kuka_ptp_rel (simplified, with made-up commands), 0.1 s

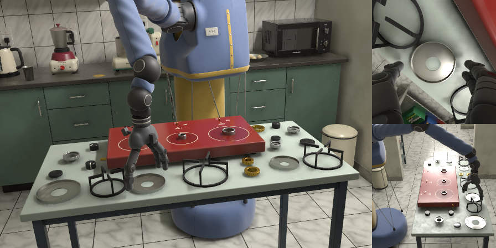R joints -63 138 18 75 -42 31 2, 840 -654 41, 0 0 -100, -53 85 1, 145, tips 0 -85 177, 15 83 178, -15 83 178. Torso joints 694. Base. Camera 1953 -950 632, -87 35 -34, 39 92 -5

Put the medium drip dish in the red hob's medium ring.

PTP_REL {A1 -0.17, A2 -0.01, A3 0.03, A4 -0.05, A5 0.11, A6 -0.06, A7 0.03}
GRIP(144.4)
